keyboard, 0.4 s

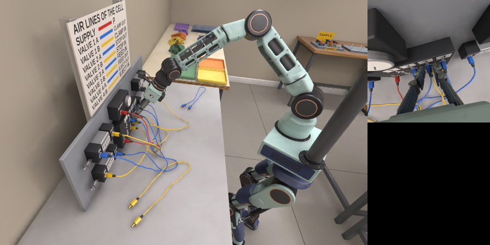R -173 566 766, -54 84 5, 10 0 100, 25. Base. Camera 692, 5 62 78, 100 -8 0

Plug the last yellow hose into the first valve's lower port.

> d16 r18 s3
